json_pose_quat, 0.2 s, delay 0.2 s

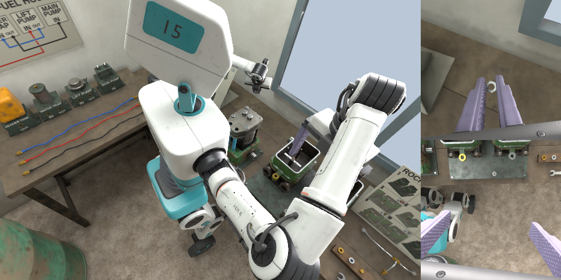R 247 -365 536, 0 0 -100, 0 -100 0, 128. L 586 234 202, 39 34 -86, 66 -75 0, 16. Base. Camera -118 -462 1036, 29 51 -81, 87 -49 1
{"right": {"position": [0.247, -0.365, 0.536], "rotation": [0.000, 1.000, 0.000, 0.000], "gripper": 0.128}, "left": {"position": [0.586, 0.234, 0.202], "rotation": [0.093, -0.901, -0.342, -0.252], "gripper": 0.016}, "base": [0.000, 0.000, 0.000]}

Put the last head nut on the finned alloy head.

{"left": {"position": [0.558, 0.166, 0.272], "rotation": [0.077, -0.923, -0.277, -0.257], "gripper": 0.000}}
